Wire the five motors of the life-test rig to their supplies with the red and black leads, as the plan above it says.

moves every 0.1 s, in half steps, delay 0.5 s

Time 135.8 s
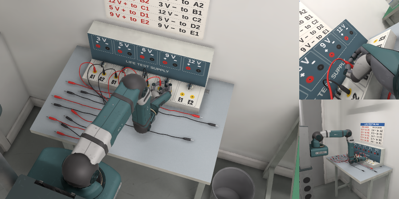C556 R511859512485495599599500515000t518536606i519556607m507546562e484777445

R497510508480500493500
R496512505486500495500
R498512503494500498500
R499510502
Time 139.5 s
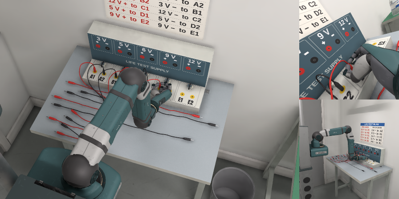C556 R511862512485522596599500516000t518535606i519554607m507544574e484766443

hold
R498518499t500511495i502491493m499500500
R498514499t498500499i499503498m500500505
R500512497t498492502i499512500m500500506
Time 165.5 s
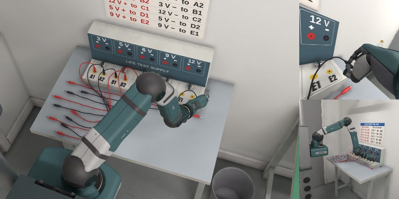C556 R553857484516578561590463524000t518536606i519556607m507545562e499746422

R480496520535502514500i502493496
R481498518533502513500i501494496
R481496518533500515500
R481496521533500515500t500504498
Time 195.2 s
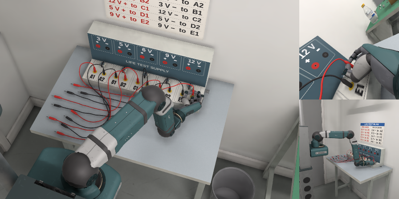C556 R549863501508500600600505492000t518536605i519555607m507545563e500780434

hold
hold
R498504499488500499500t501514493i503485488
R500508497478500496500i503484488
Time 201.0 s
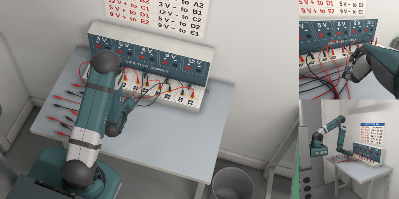C556 R465858481467572561582490557010t517529606i518565607m506543574e464738438

R406498491488466489500
R406498491488466489500
R407496490491466488500
R406496491491464488500
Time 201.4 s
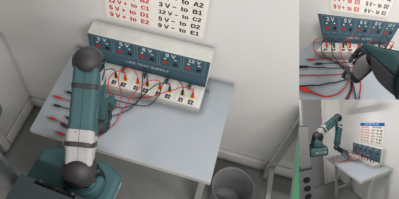C556 R444858478460581543564490576010t517529606i518565607m506543574e451733438

R406496491491466488500
R406494488491466488500
R407496487493466487500
R406508488493466487500
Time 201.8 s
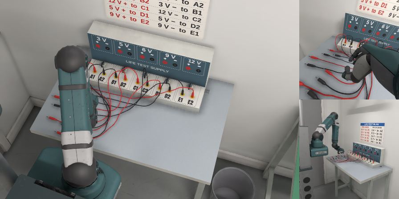C556 R425858476459587526542493590010t517529606i518565607m506543574e439728434

R407526490494466488500
R425550493494474491500
R448568496496482495500
R474570495
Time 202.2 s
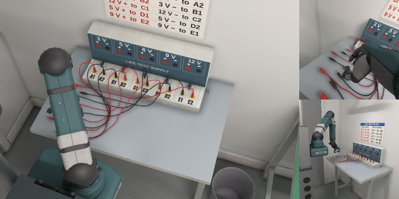C556 R406857473463592511517496598010t517529606i518565607m506543574e428724429

R491558496500496500500
R500542497
R501528498500500500500
R501514498
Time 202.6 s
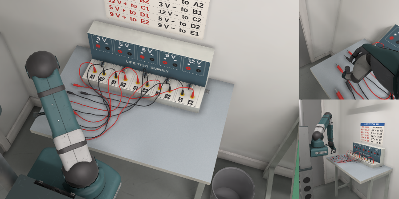C556 R390865471470595499495500600010t517529606i518565607m506543574e418728428

R501504498
hold
hold
hold
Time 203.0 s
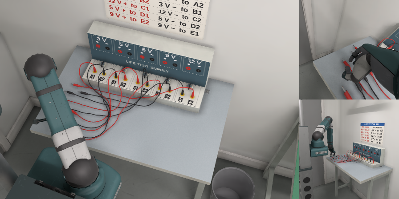C556 R388877471471596498492500600010t517529606i518565607m506543574e413739435

R501512508500508507500
R502522514500516513500
R503524512500512510500
R502520507t500505500i500496500
R500514503
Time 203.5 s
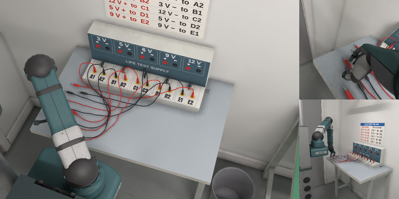C556 R388878471471596498493500600010t517529606i518565607m506543574e412741436

R502508501i500496500
Ri501496501
Ri500496501
Rt499502501i500496501
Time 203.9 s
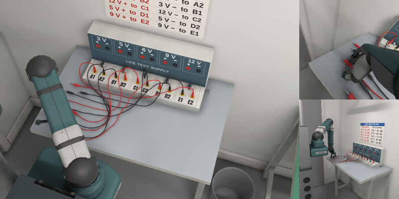C556 R388882473465594500500500600010t517529606i518565607m506543574e412745439

Rt500498500i499500500
R501508498t500504498i501495497m500500498
Rt501509495i502490494m500500497
Rt501513493i503488493m500500497
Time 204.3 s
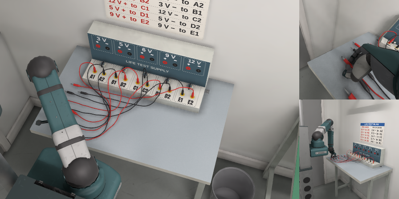C556 R388883473465594500500500600003t518534606i519559608m506543574e412747440

Rt501512495i502490495m500500497
Rt501512495i500489494m500500497
Ri497489494m500500497
R500502500i500488494m500500497
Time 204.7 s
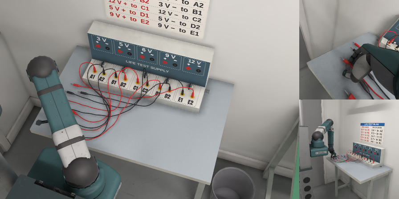C556 R388883473465594501500500600001t519535605i519557606m506543573e412747440

R500494500m500500497
R501484498
R501464498t502510495i502490495m500500497
R501446498500502500500t501506498i501494497m500500497
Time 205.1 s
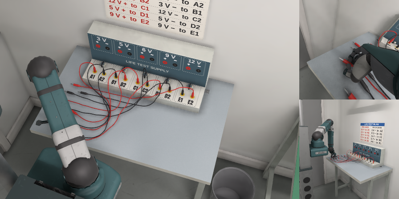C556 R388883473465594500500500600000t518537604i522556606m506543569e412747440

R502424501499502502500t501504499i501495498
R505408506496506502500t501504498m500501498
R511400516492512504500t501506497i501494497
R517402523490518507500t502508496i502493495m500501499
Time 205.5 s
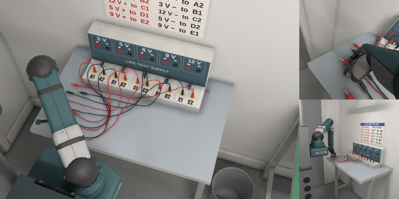C556 R388881473465594500500500600000t518537605i519556607m506543566e412746439

R524414531486524509500i502492495m500501500
R528428536483528509500t501505498i501495497
R529444537483530509500t501506497i500494497
R531454539483532509500t501505498i500495497
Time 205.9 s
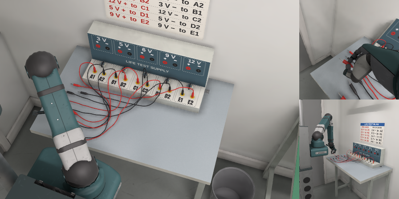C556 R389863474464593500504502600000t518536606i519556608m506544563e417731431

R530462540483532509500
R530466540484532511500
R529472537486530509500
R531476539486530509500
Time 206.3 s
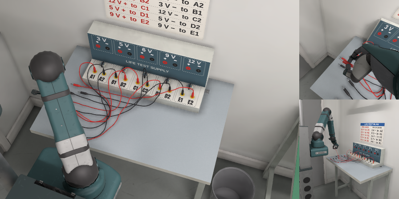C556 R395844482456590498525515596000t518536605i519556607m506545563e427716417

R531482539486532509500
R532488537486532509500
R532494537484532508500
R531498539484532508500t501506497i501494497
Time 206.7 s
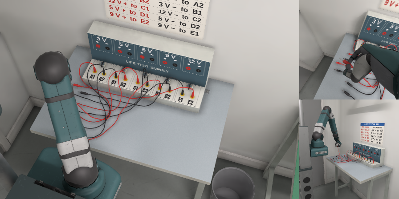C556 R400838489449586498543527586000t518536606i519556607m506545563e430713415

R530500540486532509500t501505497i501495497
R531500539487534507500t501507497i501494496
R532500537487534507500t502508496i502492495
R534498538487532507500t502510495i502491494
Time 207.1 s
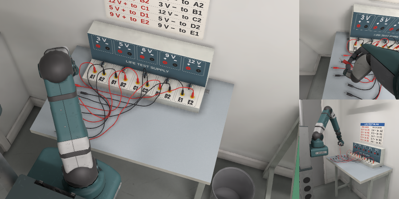C556 R406834497443582501559540570000t518536606i519556607m506545563e433714416

R531498539485532506500t502511494i502490494
R531498539485534506500t502513493i502488492
R529498537488534506500
R531498539488534506500t502514493i503487492
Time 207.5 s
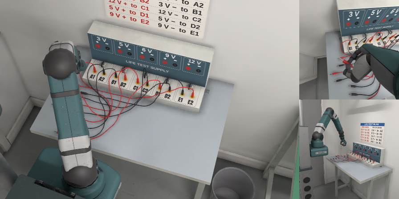C556 R411834505439579507571551548000t518536605i519556607m506545563e435717421

R532494540486534505500
R531494541486532505500
R530500543488534503500
R529510547488532503500
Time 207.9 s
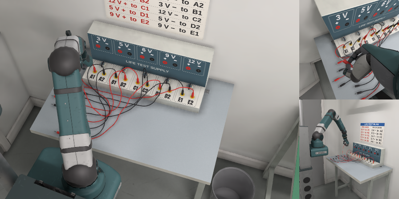C556 R419833515438577516578559521000t519536605i519556607m506545563e437722428

R530526553489528502500
R529542555492524501500
R519548545497514500500
R511542531500506500500
